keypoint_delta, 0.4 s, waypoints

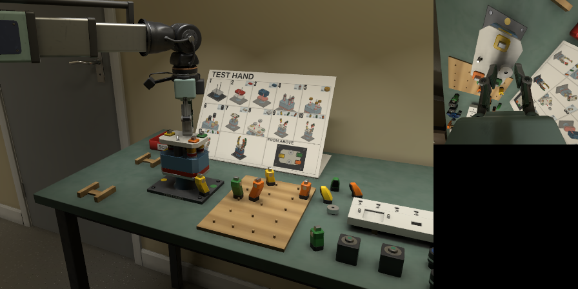R -83 290 923, 0 100 0, 0 0 100, 35. Base. Camera 456, -1 35 94, 100 2 0

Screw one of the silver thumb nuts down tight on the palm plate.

R501500499505500533493500466 B500500500
